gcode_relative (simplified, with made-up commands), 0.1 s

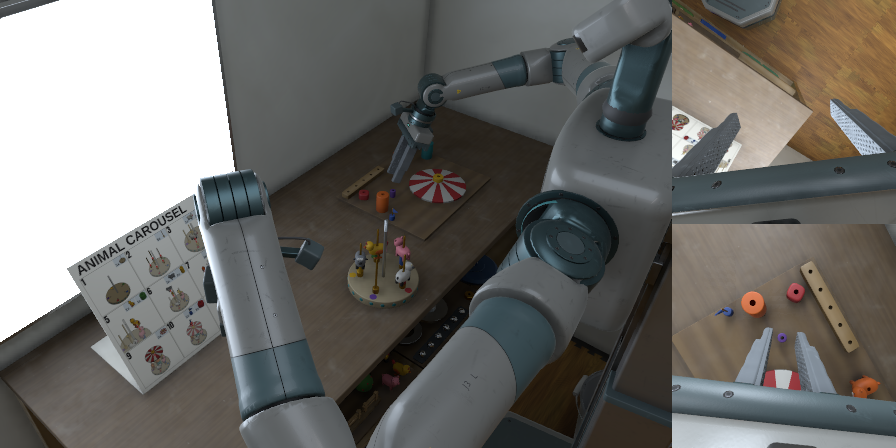R 587 -412 847, 25 23 -94, 68 -73 0, 33. L 384 480 1154, 0 0 -100, -55 83 0, 128. Base. Camera 19 877 1818, 39 -67 -63, -86 -50 -1

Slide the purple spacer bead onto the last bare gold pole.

G4 P0
